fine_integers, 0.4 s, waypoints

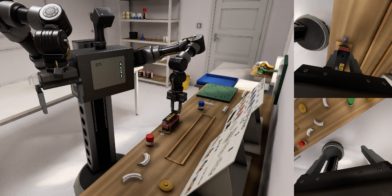R 472 -365 334, 0 0 -100, 0 -100 0, 110. L 410 280 76, 0 0 -100, 95 30 0, 35. Base. Camera 1125 -531 622, -71 58 -40, 63 77 0
47210,-36489,33398,-31414,3,0,11000,41015,27985,7639,18556,25298,38,3528,0,0,0

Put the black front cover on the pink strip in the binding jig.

47200,-36508,33402,-31414,5,-6,11000,41279,27665,7181,18509,25334,36,2234,-14,-1,3
